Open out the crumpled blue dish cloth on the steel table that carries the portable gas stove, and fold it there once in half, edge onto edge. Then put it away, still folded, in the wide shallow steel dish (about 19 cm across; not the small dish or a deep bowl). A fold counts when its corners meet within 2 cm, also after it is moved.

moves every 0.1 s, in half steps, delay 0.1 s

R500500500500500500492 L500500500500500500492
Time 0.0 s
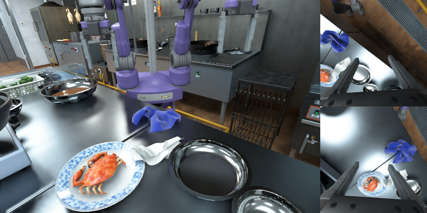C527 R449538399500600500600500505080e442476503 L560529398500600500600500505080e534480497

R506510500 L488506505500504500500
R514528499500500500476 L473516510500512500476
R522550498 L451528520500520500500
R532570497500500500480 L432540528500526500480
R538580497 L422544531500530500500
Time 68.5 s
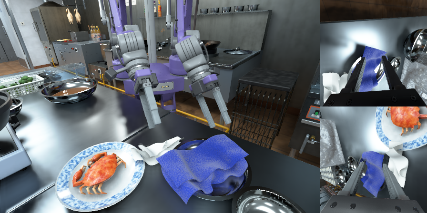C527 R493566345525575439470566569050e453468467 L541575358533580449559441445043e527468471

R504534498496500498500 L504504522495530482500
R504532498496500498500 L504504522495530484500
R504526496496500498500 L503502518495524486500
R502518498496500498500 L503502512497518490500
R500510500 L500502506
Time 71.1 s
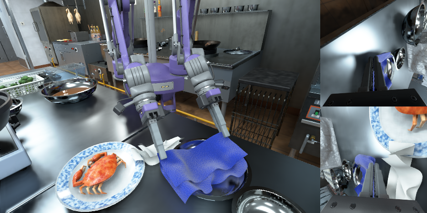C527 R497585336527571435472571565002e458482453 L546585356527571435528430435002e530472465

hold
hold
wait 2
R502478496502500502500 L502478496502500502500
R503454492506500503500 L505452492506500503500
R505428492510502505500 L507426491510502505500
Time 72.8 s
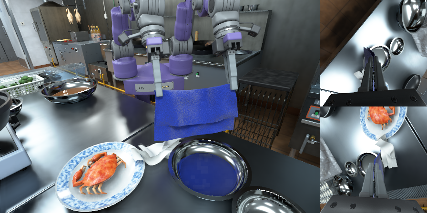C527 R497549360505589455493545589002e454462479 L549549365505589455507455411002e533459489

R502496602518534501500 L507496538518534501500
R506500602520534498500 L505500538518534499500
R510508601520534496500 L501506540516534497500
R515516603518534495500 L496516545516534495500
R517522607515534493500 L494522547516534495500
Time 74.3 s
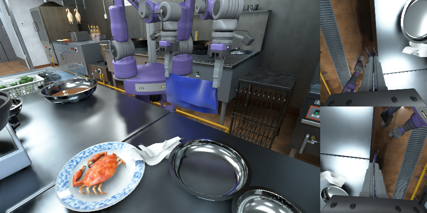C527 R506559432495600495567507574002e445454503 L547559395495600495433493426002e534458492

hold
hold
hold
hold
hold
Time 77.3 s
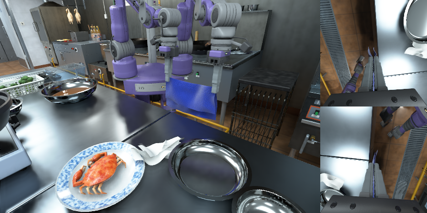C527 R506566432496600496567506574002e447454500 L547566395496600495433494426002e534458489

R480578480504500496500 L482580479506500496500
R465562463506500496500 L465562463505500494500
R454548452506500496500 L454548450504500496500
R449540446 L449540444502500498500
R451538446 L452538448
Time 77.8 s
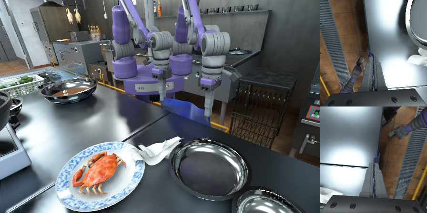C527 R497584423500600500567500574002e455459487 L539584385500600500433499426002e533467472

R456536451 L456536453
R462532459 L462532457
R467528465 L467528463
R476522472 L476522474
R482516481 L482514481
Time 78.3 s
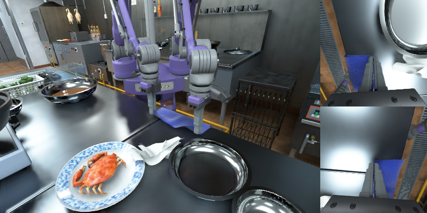C527 R486593411499600500567500574002e456464476 L528594374500600500433500426002e530477460

R491508491 L491506491
L498502498
R500500500
hold
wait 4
R500500500500500500510 L500500500500500500510
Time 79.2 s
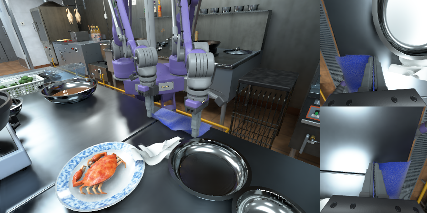C527 R485595409499600500567500574002e456465473 L526595372500600500433499426002e529479458

R500500498500500500506 L500500498500500500507
R500498498500500500521 L500498498500500500522
R498498498 L498498498
R498496498500500500532 L498496496500500500531
R498494496 L498494496
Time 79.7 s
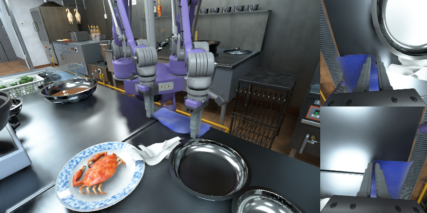C527 R485594409499600500567500574015e456465473 L526594371500600500433499426022e529479458

R498490498498500500521 L498488498500500500515
R502470504494500504500 L502470504496500504500
R509452511491500509500 L509452511491500509500
R522454524485500513500 L520454524483500515500
R531464534478500520500 L531466536478500520500
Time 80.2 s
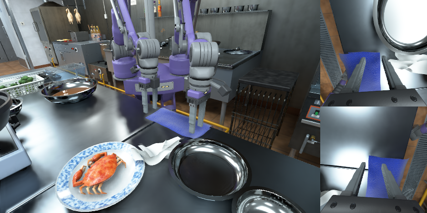C527 R486586410495600495567507574044e455462479 L527587373495600495433493426044e530475462

R537474539476500522500 L537474539476500522500
R540480543476500522500 L540480541474500522500
R538486543474500524500 L538484541474500522500
R538490541474500524500 L538490541476500524500
R535506539476500522500 L537508539476500524500
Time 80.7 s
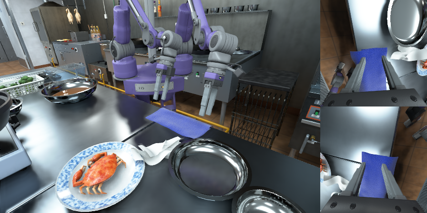C527 R496580422473592471562539568044e458458489 L537580384474592471438461432044e536463479

R533522535476500522500 L535524535474500524500
R533532533476500524500 L533532533476500524500
R531536534476500522500 L531534534476500522500
R524530528481500518500 L524528528479500518500
R516520521487500513500 L518518519487502513500
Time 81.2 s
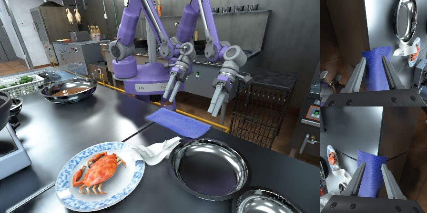C527 R505587431456575451550566555044e477466486 L546587394456575450450433444044e546466477

R507510511493500507500 L509510509495502506500
hold
hold
hold
R491524491502500500514 L493524489500500500514
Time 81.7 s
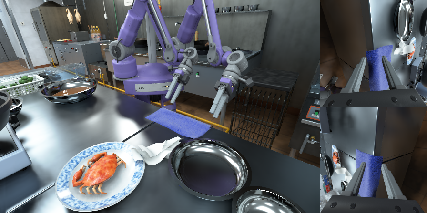C527 R506589433453570447547571552044e485471486 L548589396452570447453429448044e550469474

R480544482502500500518 L486544477500500500518
R474546472 L477548468
R469536468500500500509 L471536464500500500504
R474512474 L476512472
R482486481500500500488 L484486481500500498488
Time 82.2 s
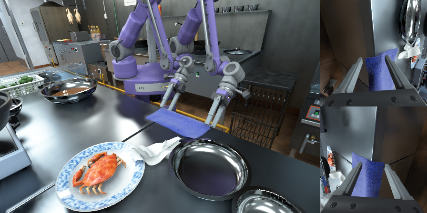C527 R500599427453571448547571553062e489476479 L543599388452570447453429448058e552476465

R491464493 L494462495
R500454502500500500488 L500454502500500500488
R504468506 L504470506
R506490505498500500486 L504490506500500500486
R506504503 L506502503
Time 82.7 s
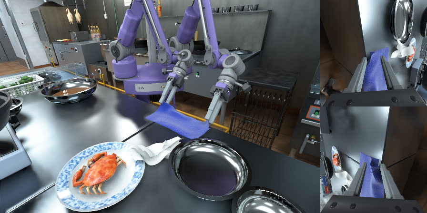C527 R499590426453571448547571553031e482470482 L542591388453571448452429448031e548471470

R506508505500500500486 L506508503500500500486
R504510506 L504510506
R504510506500500500495 L502508506500500500490
R504508506500500500495 L504508506
R504506504 L504508504
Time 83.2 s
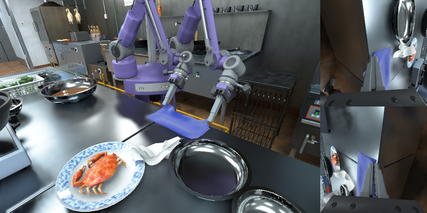C527 R501593428453571447547571552003e484472482 L543593389453571448452429448000e549472469

hold
hold
hold
L504492504500500500511
L507484507500500500540
L511484515
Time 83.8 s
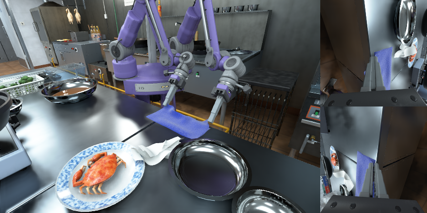C527 R501593428453571447547571552003e485473482 L544593390453571448452429448000e550472469

L516486519500500500540
L515494517500500502533
L513504513
L509504507500500500500
hold
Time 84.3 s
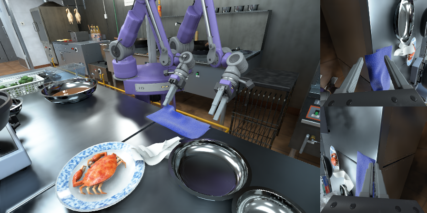C527 R501593428453571447547571552003e485473482 L548590394452570448453429448058e551470472

hold
hold
hold
L484520499500500500506
L470538498500500500508
L467542487
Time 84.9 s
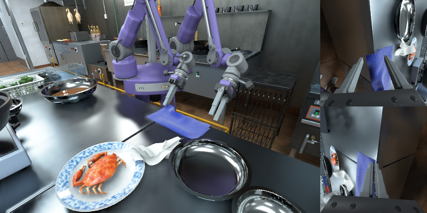C527 R501593428453571447547571552003e485473482 L547592394452570447453429448058e551471471

R500500500 L468538477
L472520476
L480496480500500500492
L489474491
L498462500500500500486
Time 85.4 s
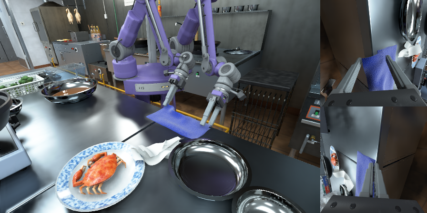C527 R501593428453571447547571552003e485473482 L539599389452570448453429448066e549476464

L504460504
L504468504500500500484
L504484504
L504500504500500500485
L504508506
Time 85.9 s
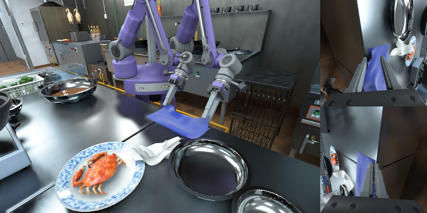C527 R501593428453571447547571552003e485473482 L539590390452571448453429447036e547470471

L504508506500500500487
L506508505
L506508505500500500495
L504508504500500500495
L502506504
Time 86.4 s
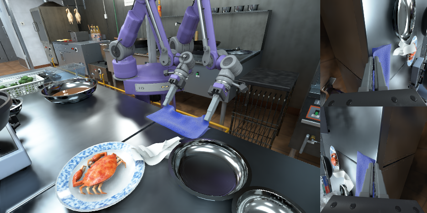C527 R501593428453571447547571552003e485473482 L541592391452571448453429448002e548471470

hold
hold
hold
R509502509 L511502509
R518502519 L522502518
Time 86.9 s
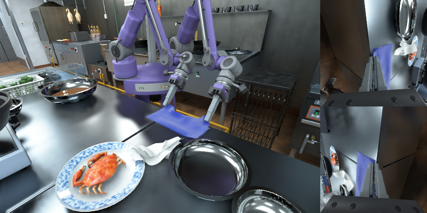C527 R501593428453571448547571552003e485473482 L541593392452571448453429448002e549472469

R524502526 L532502525
R524498526 L532500527
R513486515 L519486514
R498470498 L500470498
R483446483 L484446481
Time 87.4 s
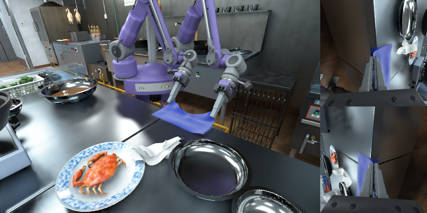C527 R506591434453571447547571552003e487472485 L548591397452571448453429448002e551471472

R471428470 L473428466
R462426459 L460424457
R456434451 L454432448
R449448442 L447448440
R443464437 L442464435
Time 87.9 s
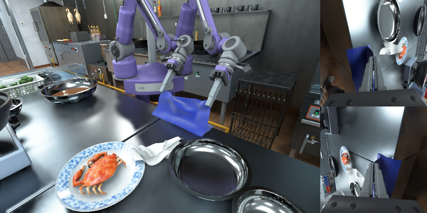C527 R496573423453571448548570553003e469462489 L538573386452571448452430447002e542462483

R443486437 L442486435
R447504440 L445504440
R458514451 L456516449
R469518464 L469518462
R484512481 L482512481
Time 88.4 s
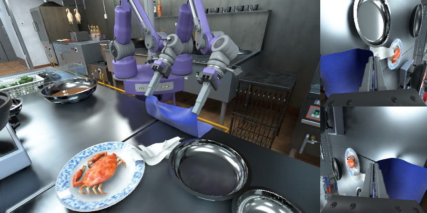C527 R482572408453571448548570553003e461460487 L524572370452571448452430447002e538464477

hold
hold
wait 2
R500500500
hold
R507500507 L509500507
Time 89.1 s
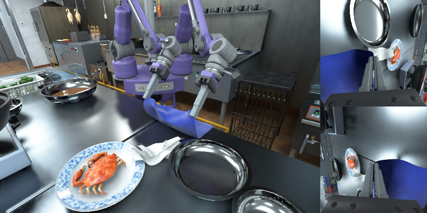C527 R481573406453571448547571552003e462461486 L522573368452571448453429447002e537466475

R524500524 L526500524
R542506543 L544506545
R557520557 L557520559
R561536559 L561536561
R552548552 L554548552
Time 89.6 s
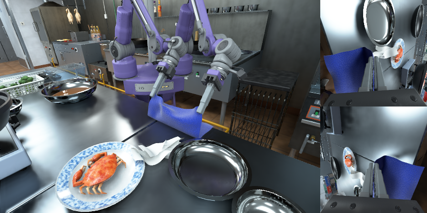C527 R490575415453571447547571552003e466462486 L531575377452571448453429448002e540464478

R540550541 L542550541500500500500
R531544532 L531544532
R520532522 L520532520
R509516511 L509516509
hold
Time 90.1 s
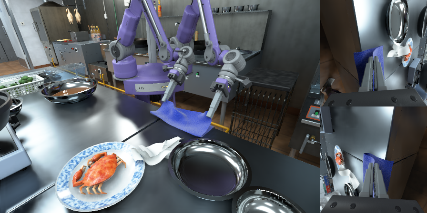C527 R500587426452570447547571552003e480469483 L542587388452570447453429448002e547469473

hold
L500500500
hold
hold
hold
R504510504 L504512504
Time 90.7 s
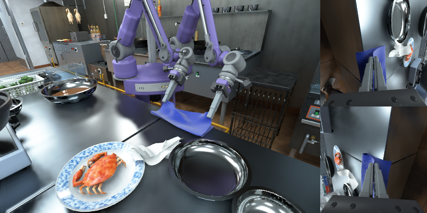C527 R500587426453571447547571552003e480469483 L542587388452570447453429448002e547469473

R509522509500500500504 L511522507500500500505
R511524511 L513524507
R509520509500500500512 L511520507500500500513
R502510504 L504510504
R498500498500500500511 L500498498500500500511
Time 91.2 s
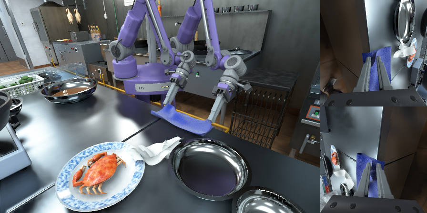C527 R502592428453571447547571552015e485472482 L544593390452570447453429448015e550472469

R498494496 L498494496
R500490500500500500514 L498492500500500500514
R509484511 L509484511
R520480522500500500517 L520478522500500500516
R526486522 L522486526
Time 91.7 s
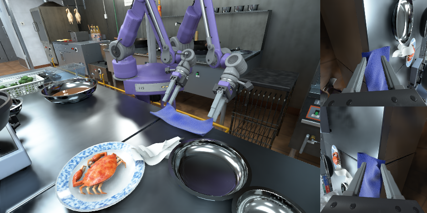C527 R503589429453571447547571552047e484471483 L546590391452570447453429448047e549470471

R524498518 L520498520
R515502509 L511502509
L504502502
hold
hold
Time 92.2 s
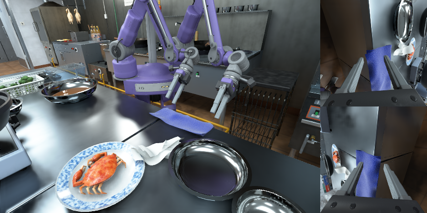C527 R507588432453570447547571552056e485471486 L549589395452570447453429448056e551469474

hold
L500500500
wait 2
R499524490500500500510 L492522499500500500510
R499548482500500500514 L484546495500500500514
R498556478 L483556491
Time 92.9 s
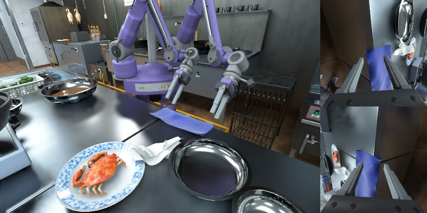C527 R507590432453570447547571552056e486472484 L548591395452570447453429448056e551470472

R496552480 L483554491
R495540488 L488542495
R498526494 L494526497
R498514498 L500512496
R498508500 L504508496
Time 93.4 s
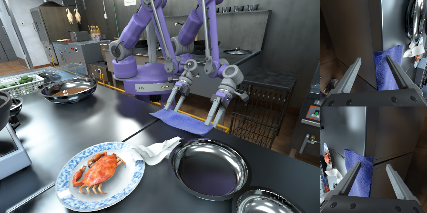C527 R506602427452570447547571552071e494481478 L544602393452570447453428448071e554479462

R496506502 L505508494
R496506502504502498505 L505506492504500498505
R494500499 L501500492
R489494491 L495494488
R482488477 L482492479
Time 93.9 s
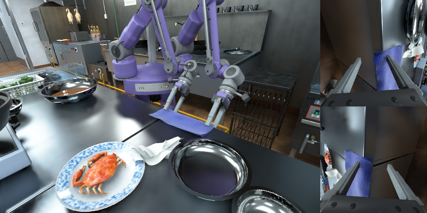C527 R505603428452570447547571552076e494481478 L545602392451570447453428448075e554480462

R480488472500500500494 L472490476502500498494
R482484477 L478484482
R489474487500500500480 L489474489500500500480
R496464500 L502464496
R499462510500500500489 L508460499498500500486
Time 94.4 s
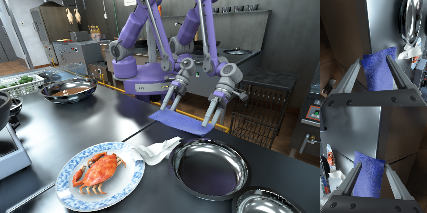C527 R501598422452571448547571552057e488477477 L540598387452571448453429447060e550476464

R499466512 L510466501
R499474508 L510474499
R500486504 L506486500
R500496502 L502496500
hold
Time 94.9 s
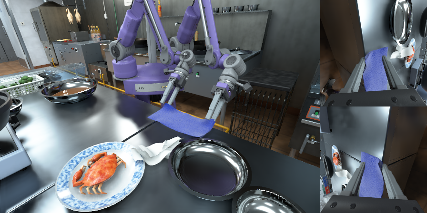C527 R501590424452571448547571552046e482471481 L542590387452570447453429448046e548471470

hold
R500502500500500500496 L500502498500500500495
R498502498500500500488 L500502498500500500488
R498502498 L500502498
R498502498500500500491 L498504498500500500491
R500504502 L500504500
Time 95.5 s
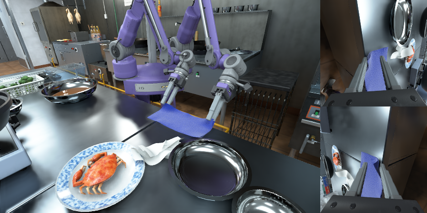C527 R500590424452571448547571552034e483471481 L542591386452570447453429448034e548471469

R502506504500500500490 L504506502500500500491
R504506506 L506506503
R504506506500500500493 L506506503500500500492
R504506506 L506506503
R502508506500500500495 L504506504500500500495
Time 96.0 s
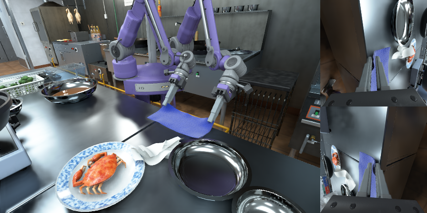C527 R501592425452571448547571552007e484472481 L543592387452570447453429448006e549472469

R502506504 L504506504
R502504504 L504504504
L502502502
hold
hold
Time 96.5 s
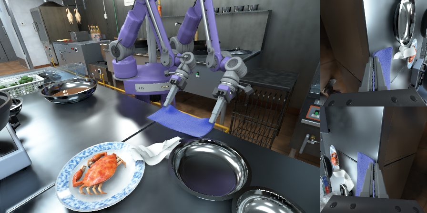C527 R502593426452571448547571552002e485473481 L544593388452570447453429448003e550473468

hold
R493482493 L493482493
R484458481 L485460483
R475436470500498500500 L478436474500498500500
R473422460500494500500 L477420468500494500500
R474416452498490500500 L485414467500490500500
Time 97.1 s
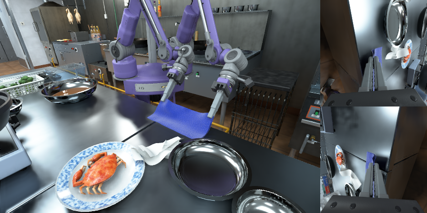C527 R498582421453571448547571553002e477467483 L541583383453571447453429447003e546468473

R480416448498488500500 L493416466498488500500
R481416443498486500500 L497418466498486500500
R483420441498484500500 L497420466498484502500
R489430435498480500500 L505430467498480502500
R498444426496474500500 L517444468498476500500
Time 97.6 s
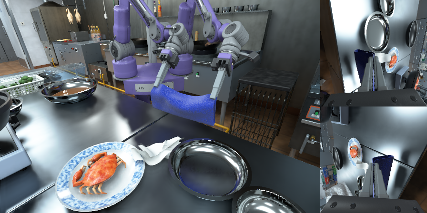C527 R492560406460571442540570559002e457457493 L539560374460571442461429441003e538459488

R509462415496470502500 L530462469496470500500
R518474406496466502500 L540474471496466502500
R522480404496464500500 L544480470496464502500
R522480406494462500500 L544480472496464500500
R522480406494462500500 L544480472496464500500
